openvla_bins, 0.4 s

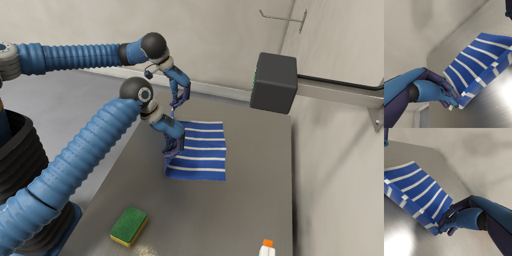R -79 70 882, -16 72 67, 99 16 6, 0, tips 14 36 144, 24 47 142, 5 43 142, -10 42 138. L -65 -95 1068, -16 73 67, -98 -16 -6, 0, tips 15 -31 144, 23 -45 142, 6 -44 142, -10 -42 138. Camera 747, 5 -74 -67

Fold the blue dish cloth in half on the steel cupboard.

188 132 126 129 116 141 0 128 128 128 128 128 128 128 128 128 128 128 128 185 133 127 129 115 140 0 128 128 128 128 128 128 128 128 128 128 128 128
